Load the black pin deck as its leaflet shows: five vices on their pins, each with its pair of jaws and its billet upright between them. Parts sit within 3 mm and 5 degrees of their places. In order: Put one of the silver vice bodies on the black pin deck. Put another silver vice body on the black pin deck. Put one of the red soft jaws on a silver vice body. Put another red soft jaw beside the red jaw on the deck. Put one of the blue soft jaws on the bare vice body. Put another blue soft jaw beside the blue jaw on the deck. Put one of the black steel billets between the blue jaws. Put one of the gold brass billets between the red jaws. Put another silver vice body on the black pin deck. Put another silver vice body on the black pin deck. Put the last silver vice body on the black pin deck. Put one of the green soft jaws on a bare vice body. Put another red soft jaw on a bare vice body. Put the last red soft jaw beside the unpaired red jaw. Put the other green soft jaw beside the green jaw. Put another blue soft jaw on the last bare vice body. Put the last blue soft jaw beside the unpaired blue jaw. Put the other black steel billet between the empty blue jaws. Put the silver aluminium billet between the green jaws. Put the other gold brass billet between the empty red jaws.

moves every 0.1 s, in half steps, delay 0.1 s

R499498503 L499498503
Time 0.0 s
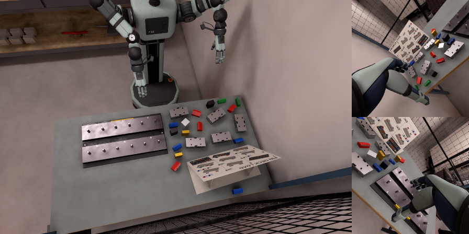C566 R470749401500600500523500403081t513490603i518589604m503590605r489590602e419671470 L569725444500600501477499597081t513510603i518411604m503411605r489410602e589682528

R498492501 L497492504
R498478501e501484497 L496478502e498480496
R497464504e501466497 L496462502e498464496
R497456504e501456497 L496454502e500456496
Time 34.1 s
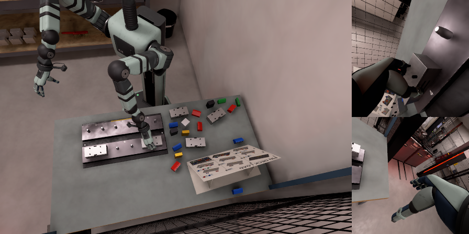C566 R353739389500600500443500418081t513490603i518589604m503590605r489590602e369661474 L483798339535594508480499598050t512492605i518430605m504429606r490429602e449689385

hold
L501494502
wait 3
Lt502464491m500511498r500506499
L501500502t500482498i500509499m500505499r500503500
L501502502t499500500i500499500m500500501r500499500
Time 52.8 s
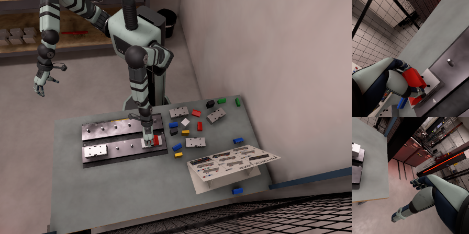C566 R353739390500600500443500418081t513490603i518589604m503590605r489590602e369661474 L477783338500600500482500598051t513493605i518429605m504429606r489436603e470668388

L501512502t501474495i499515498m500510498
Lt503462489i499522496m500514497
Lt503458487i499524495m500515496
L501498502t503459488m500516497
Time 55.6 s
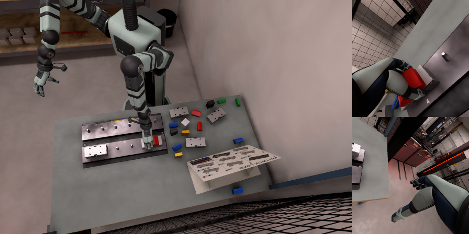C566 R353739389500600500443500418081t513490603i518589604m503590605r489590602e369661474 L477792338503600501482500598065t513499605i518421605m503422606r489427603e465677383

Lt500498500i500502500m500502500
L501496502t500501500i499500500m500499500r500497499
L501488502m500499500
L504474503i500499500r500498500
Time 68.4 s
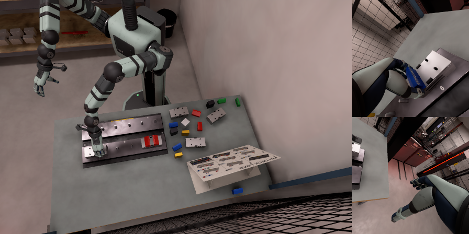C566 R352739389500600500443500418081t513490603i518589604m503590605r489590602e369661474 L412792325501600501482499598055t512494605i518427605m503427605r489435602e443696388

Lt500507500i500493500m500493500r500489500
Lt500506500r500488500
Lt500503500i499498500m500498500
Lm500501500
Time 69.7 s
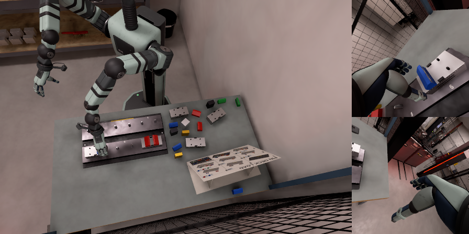C566 R352739390500600500443500418081t513490603i518589604m503590605r489590602e369661474 L421785326501600501466499594070t512503605i517419605m503420605r489419603e447688388

L610488510500446500500
L613490511500446500500
L613488511500446500500
L611488512500446500500
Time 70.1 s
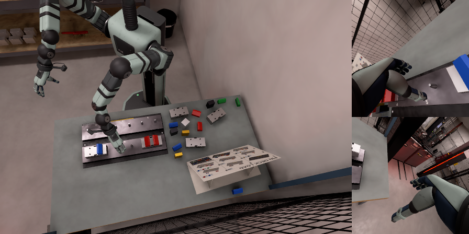C566 R353739389500600500443500418081t513490603i518589604m503590605r489590602e369661474 L440783328501600501437500578071t512503605i517419605m503420605r489419603e453684385

L612488509500446500500
L613490511500446500500
L611490512500446500500
L611490512500446500500
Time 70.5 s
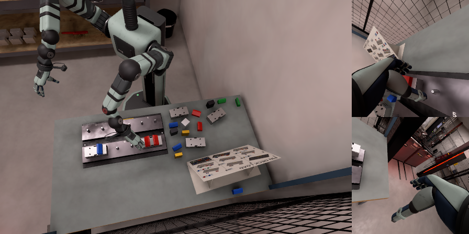C566 R353739389500600500443500418081t513490603i518589604m503590605r489590602e369661474 L464781330500600501412499548071t512503605i517419605m503420605r489419603e464680380

L611490512500446500500
L611494512500446500500
L611500512499444498500
L610508510499446498500
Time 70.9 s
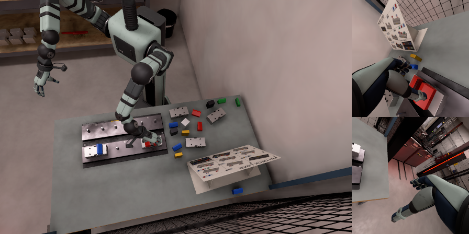C566 R353739389500600500443500418081t513490603i518589604m503590605r489590602e369661474 L487779332499600500400499510070t512503605i517419605m503420605r489419603e477679375

L610518510502448499500
L606528510500448500500
L597544510500452500500
L580562509500462500500
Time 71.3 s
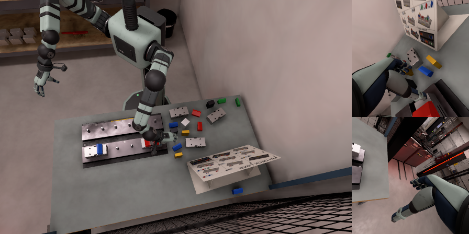C566 R353739389500600500443500418081t513490603i518589604m503590605r489590602e369661474 L510783334500600500404500471070t512503605i517419605m503420605r489419603e491683370

L560570508500472500500
L534566505499482498500
L515556504499492498500
L504538504
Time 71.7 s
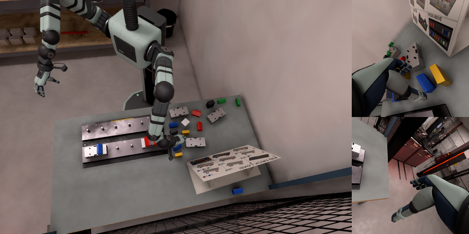C566 R353739389500600500443500418081t513490603i518589604m503590605r489590602e369661474 L523797335500600501413500450070t512503605i517419605m503420605r489419603e498696364

L500520504498500501500
L499506503
hold
L499498503500500500500
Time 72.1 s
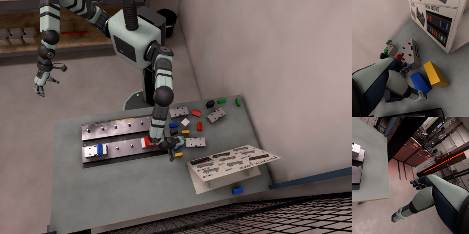C566 R353739389500600500443500418081t513490603i518589604m503590605r489590602e369661474 L524802335500600500414500449070t512503605i517419605m503420605r489419603e498700362

hold
L498500505
L498508505
L498518505
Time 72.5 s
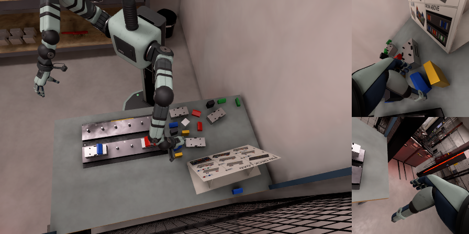C566 R353739389500600500443500418081t513490603i518589604m503590605r489590602e369661474 L523803335500600500414500449070t512503605i517419605m503420605r489419603e498700362

L498528505
L500530504t501497500i500503500m500503500r500502500
L499524503t501494500i500506500m500507500r500505500
L499512503500498500500t500491500i500509500m500510500r500509500
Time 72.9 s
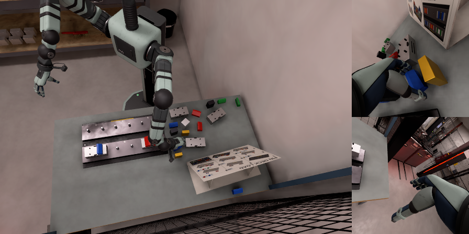C566 R353739389500600500443500418081t513490603i518589604m503590605r489590602e369661474 L523809335500600500414500449068t512501605i517421605m503421605r489420603e498704361

Lt500489500i500511500m500510500r500511500
Lt500496500i500504500m500505500r500504500
Lt500501500m500499500r500504500
Lt501486499i500506499m500504499r500504500
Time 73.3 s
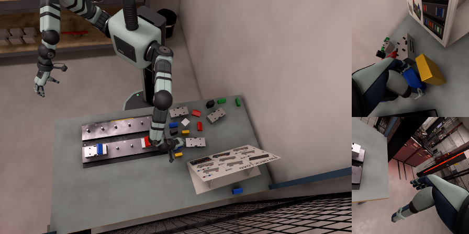C566 R353739389500600500443500418081t513490603i518589604m503590605r489590602e369661474 L523810335500600500414500448054t513495605i517429605m503429605r489429603e498706361

Lt502469495i500516499m501509499
L499492503t503456488i500524496m501514498
L499482503t503459488m501514497
L493464499500504500500t503459487i499527494m500517496r500503500
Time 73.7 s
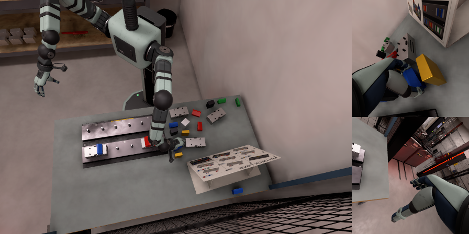C566 R353739389500600500443500418081t513490603i518589604m503590605r489590602e369661474 L523809335500600500414500449050t513491605i518429605m504428606r489433603e498706361

L477444494500512500500t503461487
L453434486500524500500t503465490i499523496m500516497
L426440476499538498500t502470493i499520497m500512498
L406452468499548498500t501477496i500516498m500510498
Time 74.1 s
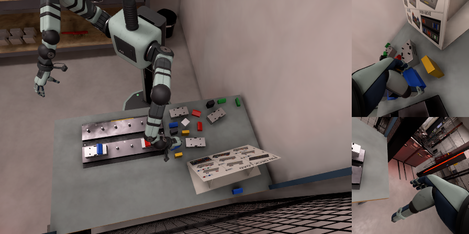C566 R353739389500600500443500418081t513490603i518589604m503590605r489590602e369661474 L517798333500600500409500460050t513491605i518429605m503428605r489436603e495698363

L397464464500550500500t501483498i500512499m500508499
L397470464500552500500t500488499i500509499m500507499
L399472463500552500500t500489499
L399472463498552501500t501485498i499510499m500508499
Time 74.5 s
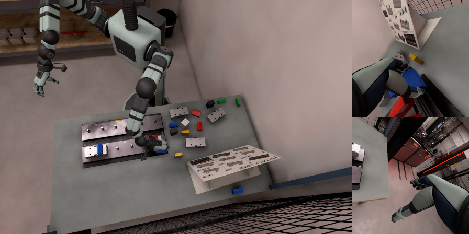C566 R353739389500600500443500418081t513490603i518589604m503590605r489590602e369661474 L495791324501600501400501496051t513493605i518429605m503429605r489436603e480692367

L400472465498552501500t502475496i499514498m500510498
L399472463498552501500t503462490i499521496m501513497
L398472461500552500500t503459488i500524496m501514497
L399472463500552500500m501515497r500501500
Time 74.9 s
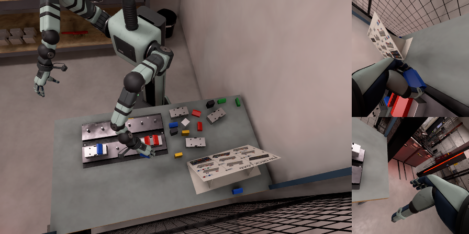C566 R353739389500600500443500418081t513490603i518589604m503590605r489590602e370661474 L473786316500600500406500533050t513492604i517430605m503430605r489436603e467691372

L399472463500552500500t502463490i500522496m500514497
L399472463498552501500t502468493i499520497m500513498
L401472462498552501500t501474495i499517498m500511498
L401470462500552500500t501480498i500513499m500509499
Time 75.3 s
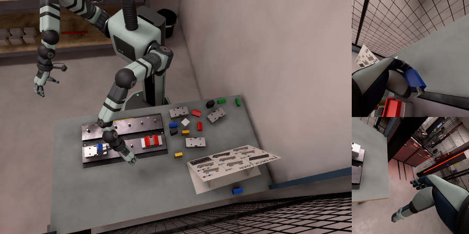C566 R353739389500600500443500418081t513490603i518589604m503590605r489590602e369661474 L452781308501600500425500566050t513492605i517429605m503429605r489437603e457692377

L401470462500552500500t500485499i500510500m500507499
L402472464498552501500t500487499i500509500
L404472463498552501500t500485499
L410476467498548501500t501476496i500513498m501509498
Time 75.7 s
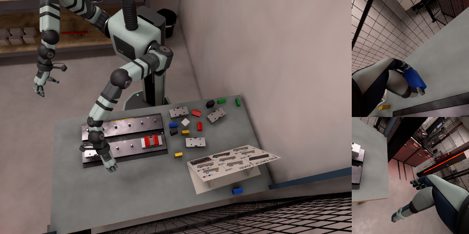C566 R353739389500600500443500418081t513490603i518589604m503590605r489590602e369661474 L430775299501600500455500589051t513493605i518430606m503429606r489437603e451696380

L427482474499540503500t502463491i500521496m501513497
L446492480501530502500t504456486i499526494m501516496
L472504489500516500500
L489510496498508501500t503460489i499523496m500515497
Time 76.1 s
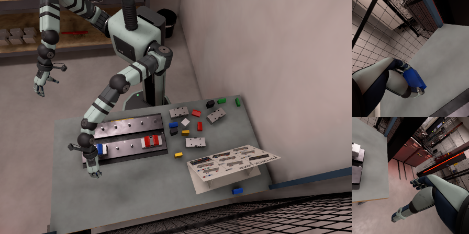C566 R352739389500600500443500418081t513490603i518589604m503590605r489590602e369661474 L415773293501600501480500598050t513492605i518430605m504430605r489437603e449705379

Lt503465491i500521496m500513497
L504500504t502471494i500517498m500511498
Lt501479497i500513499m500509499
Lt501484498i500510499m500507499
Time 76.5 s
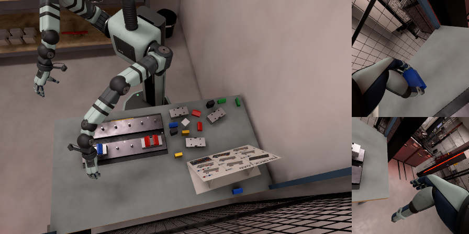C566 R353739389500600500443500418081t513490603i518589604m503590605r489590602e369661474 L414774293500600500482500598050t513492605i518430605m503429605r489437603e448707378

Lt501488499i500508499m500506499
Lt501489499
Lt501483498i500510499m500508498
Lt501472495i499515498m500510498
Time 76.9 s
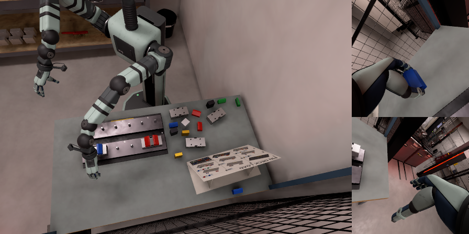C566 R353739389500600500443500418081t513490603i518589604m503590605r489590602e369661474 L414774293500600500482500598051t513494604i518430605m503430605r489437603e448707378

Lt503460489i499522496m500514497
Lt503459489i499523496
Lt503461489
Lt502466492i500520497m501513497
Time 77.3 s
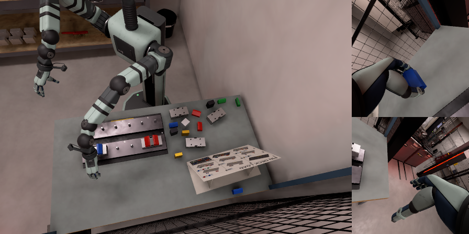C566 R353739389500600500443500418081t513490603i518589604m503590605r489590602e369661474 L414774293500600500482500598050t513492604i517430605m503430605r489437603e448707378

Lt501471494i500518498m501511498 B497493500
Lt500476496i500515498m501510498 B491480501
Lt500481498i500512499m500508499 B484466502
Lt500484498i500511499 B479455502
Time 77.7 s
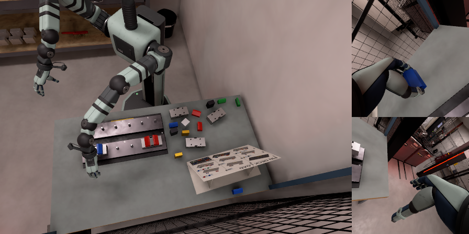C566 R351739392500600501443500418081t513490603i518589604m503590605r489590602e368661477 L413776296500600501482499598050t513492604i517430605m503429605r489437603e446707381

Lt500485499i500510500m500507499 B477450501
Lt500481498i500511499m500508499 B477450501
Lt501473495i500515498m500510498 B480457502
Lt503461490i500522496m501514497 B486468502
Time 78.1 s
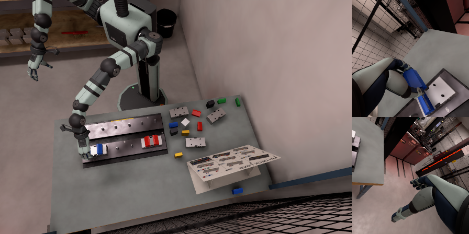C566 R338739415500600499443500418081t513490603i518589604m503590605r489590602e356660496 L400773319501600499482501598051t512493605i518430605m503430605r489437603e436706400

Lt503458488i500524496m501515497 B493483501
Lt503459488i499523495
Lt503463490i499522496m500514497
Lt503467492i499520497m500513497
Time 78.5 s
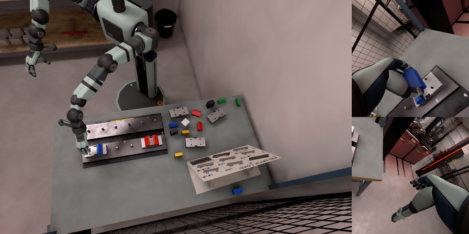C566 R335739418500600500444500417081t513490603i518589604m503590605r489590602e352661503 L398775322500600500481500598050t512492604i518430605m504429606r489437603e431708408

L500492509500500500500t503473495i499516498m500511498
Lt502478497i499513498m500509498
Lt502483498i499511499m500508499
Lt501485499i500510500m500507499
